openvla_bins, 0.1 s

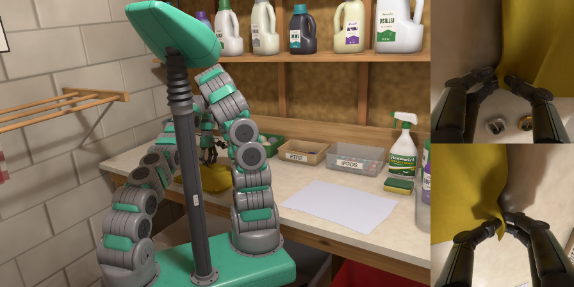R 117 119 1629, 25 83 50, 58 -54 61, 0, tips 0 -9 143, 12 8 144, -12 7 144. L -36 101 1757, 2 96 27, -63 22 -75, 6, tips 0 11 142, 12 -21 145, -12 -4 145. Camera 701, -10 -94 -34

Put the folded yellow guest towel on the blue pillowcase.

128 128 128 128 128 128 0 128 128 128 128 128 128 128 128 128 128 128 128 128 128 128 0 128 128 128 128 128 128 128 128 128
